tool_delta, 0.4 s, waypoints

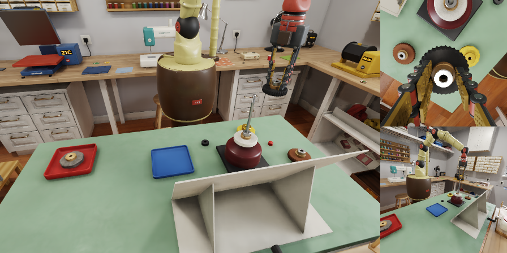R 299 258 646, 1 100 0, -77 1 64, 35. Base. Camera 547, 0 57 82, 100 0 0

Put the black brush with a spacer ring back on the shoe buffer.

R567511425500501547491 B500500500
